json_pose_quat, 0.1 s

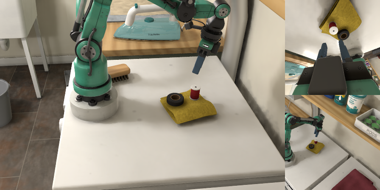R 309 -2 977, -22 5 -98, -44 -89 6, 32. Camera 59 -775 1428, 9 82 -57, 99 -11 1
{"arm": {"position": [0.309, -0.002, 0.977], "rotation": [0.002, 0.967, -0.230, -0.112], "gripper": 0.032}}

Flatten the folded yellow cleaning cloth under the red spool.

{"arm": {"position": [0.305, 0.007, 0.970], "rotation": [0.034, 0.983, -0.161, -0.086]}}
